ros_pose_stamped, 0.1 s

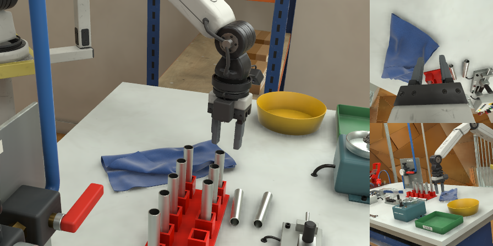R 593 298 962, 0 0 -100, 84 55 0, 32. Camera 1230 -190 1374, -77 48 -43, 51 86 4
pose: {position: {x: 0.5928, y: 0.2977, z: 0.9615}, orientation: {x: 0.475, y: 0.880, z: 0.001, w: 0.002}}
gripper: {position: 0.0319}

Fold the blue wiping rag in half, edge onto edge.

pose: {position: {x: 0.5649, y: 0.2586, z: 0.9688}, orientation: {x: 0.601, y: 0.799, z: 0.001, w: 0.002}}
